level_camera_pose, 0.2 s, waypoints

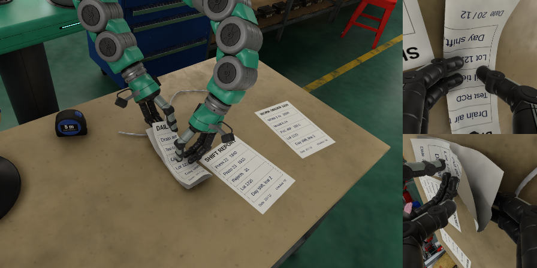R -6 560 578, 60 67 -44, -45 74 51, 32, tips 0 -25 146, 12 23 147, -12 24 147. L 44 581 504, -36 90 -26, -72 -44 -53, 14, tips 0 16 146, 12 -15 146, -12 -15 146. Camera 602, 10 70 71, 99 -14 0
R498640395560567456455574551032t500500500i500500500m500500500 L511645376464590474428456447014t500500500i500500500m500500500

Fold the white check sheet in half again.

R498640394559566455455574550022t500505500i500494500m500495500 L511647376464590474428456446025i500488504m500490503
